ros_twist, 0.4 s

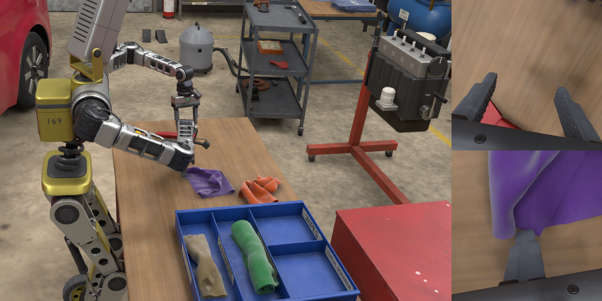R 392 47 14, 0 0 -100, 14 -99 0, 0. L 430 238 145, 5 -17 -98, -97 -26 -1, 70. Base. Camera 67 -1705 1130, 24 84 -49, 97 -23 7

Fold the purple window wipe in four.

right_twist: {linear: {x: -0.020, y: -0.008, z: -0.001}, angular: {x: 0.00, y: 0.00, z: 0.00}}
right_gripper: {position: 0.000}
left_twist: {linear: {x: 0.000, y: 0.000, z: 0.000}, angular: {x: 0.00, y: 0.00, z: 0.00}}
left_gripper: {position: 0.070}
cmd_vel: {linear: {x: 0.000, y: 0.000}, angular: {z: 0.000}}
